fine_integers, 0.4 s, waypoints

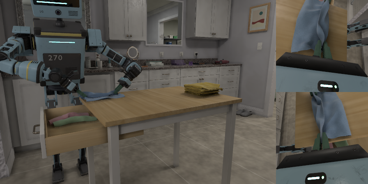R 438 77 783, 0 74 -67, 100 0 0, 4. L 432 288 784, -1 -74 -67, -100 0 2, 7. Base. Camera 1630 -150 1017, -87 45 -18, 46 89 -1
43845,7705,78306,-17204,-17268,-7681,430,43229,28809,78427,17302,-17166,7500,749,0,0,0

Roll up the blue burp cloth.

44165,7429,80300,-17218,-17280,-7668,295,43755,28549,80362,17303,-17178,7478,539,-2,15,0
